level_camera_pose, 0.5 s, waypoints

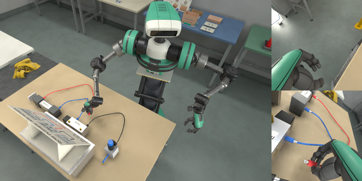R -302 1124 770, 1 100 -10, -73 7 68, 8, tips 14 35 124, 25 57 126, 7 58 124, -10 43 56, -22 42 51. L 375 978 577, -39 90 16, -46 -35 82, 25, tips 15 -27 125, 24 -67 126, 6 -67 126, -10 -40 66, -21 -40 59. Base. Camera 1184, 3 74 67, 100 -4 0
R424781442501600490427507568008t500500500i500500500m500500500r500500500l500500500 L594744394461590516454465582025t500500500i500500500m500500500r500500500l500500500 B500500500

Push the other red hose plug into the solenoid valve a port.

R416783429500600490427507569000t504522491i496488495m499491495l501500500 Lt500499500l499500499
